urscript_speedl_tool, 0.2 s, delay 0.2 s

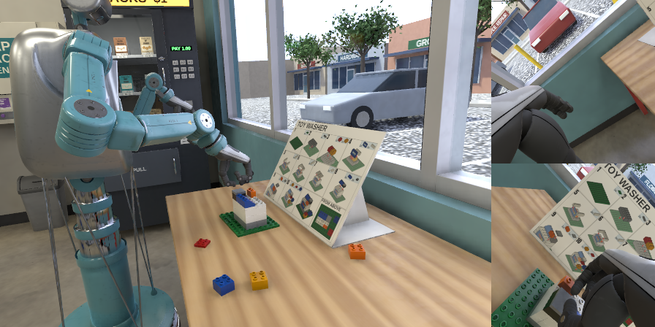R -40 278 855, 0 100 0, 91 0 40, 2, tips 17 35 106, 18 60 108, 6 44 73. L -261 142 1290, 0 100 0, -88 0 -47, 96, tips 15 12 123, 21 -106 124, 4 -106 125. Base. Camera 385, -2 24 97, 100 7 0

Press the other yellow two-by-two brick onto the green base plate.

speedl(in_tool([-0.001, 0.000, -0.070, 0.00, 0.00, 0.00]), a=5) # right
rq_move(248) # right
set_thumb([0.000, 0.000, 0.000]) # right
set_index([0.000, 0.000, 0.000]) # right
set_middle([0.000, 0.000, 0.000]) # right
speedl(in_tool([0.000, 0.000, 0.000, 0.00, 0.00, 0.00]), a=5) # left
rq_move(0) # left
set_thumb([0.000, 0.000, 0.000]) # left
set_index([0.000, 0.000, 0.000]) # left
set_middle([0.000, 0.000, 0.000]) # left
set_base([0.000, 0.000, 0.00])
